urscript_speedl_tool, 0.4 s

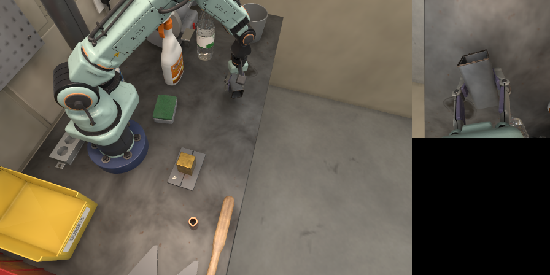R 105 592 512, 0 100 0, -97 0 -26, 40. Camera 654, 2 88 47, 100 -2 0

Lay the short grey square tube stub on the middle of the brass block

speedl(in_tool([0.071, 0.064, -0.075, 0.00, 0.00, -0.46]), a=5)
rq_move(186)
